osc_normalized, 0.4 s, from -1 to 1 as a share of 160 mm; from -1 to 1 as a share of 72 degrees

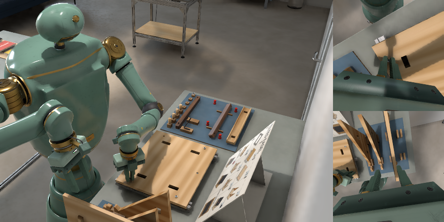R 471 -280 315, 26 5 -96, 27 -96 2, 45. L 376 4 51, -1 0 -100, 42 91 -1, 9. Base. Camera 1084 -680 1037, -51 65 -56, 78 63 2

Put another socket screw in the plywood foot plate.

[0.000, 0.000, 0.000, 0.000, 0.000, 0.000, 0.18, -0.001, -0.002, 0.000, 0.002, -0.005, -0.432, 0.89, 0.000, 0.000, 0.000]
